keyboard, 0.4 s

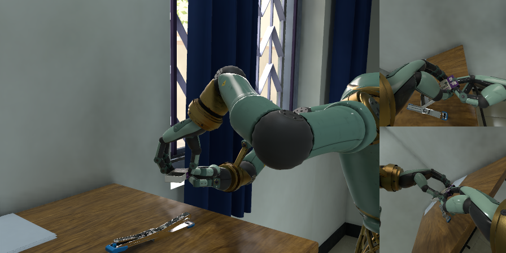R 33 226 728, 1 -11 -99, -100 -2 -1, 0, tips 28 65 79, 24 93 102, 4 33 54. L -19 207 740, 4 98 19, 99 -1 -15, 25, tips 11 -18 104, 19 -56 105, 5 -56 105. Camera 291, 0 16 99, 100 0 0

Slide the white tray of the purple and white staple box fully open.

R> a1 s3 L> x15
